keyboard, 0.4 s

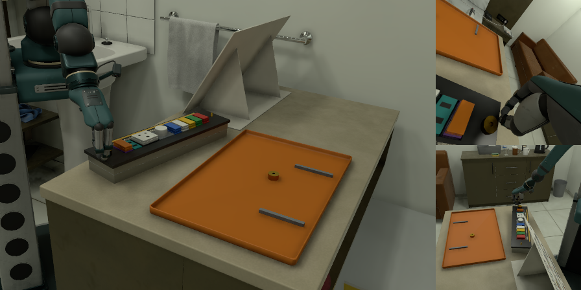R -212 413 795, 0 100 0, 48 0 -88, 0, tips 14 41 122, 19 53 122, 6 44 71. Base. Camera 475, 3 43 90, 100 -6 0

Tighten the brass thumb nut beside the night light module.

> z11 thumb -1 -15 2 index -3 14 3
